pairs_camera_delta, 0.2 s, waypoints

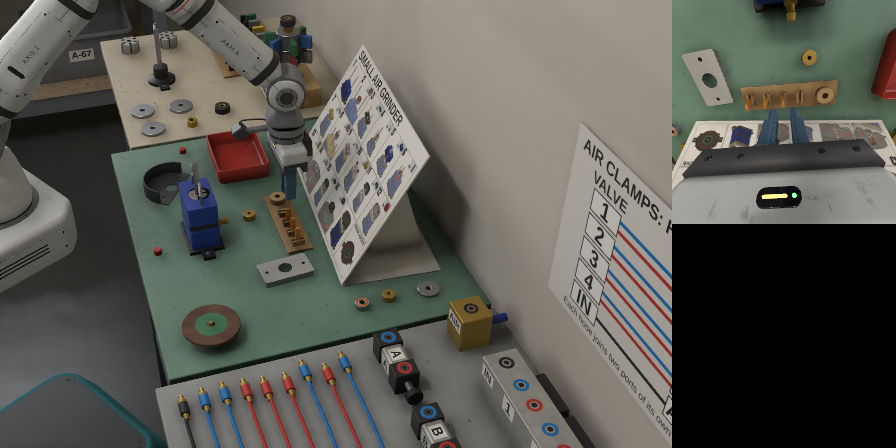R -92 -67 1766, 0 79 62, -32 -59 74, 17. Base. Camera 1128, 1 -79 -62

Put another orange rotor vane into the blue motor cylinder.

position x=+0 y=+6 z=+5 rotation rx=+0.1 ry=+0.3 rz=-0.3 | base forward=+0 left=+0 turn_left=+0.0
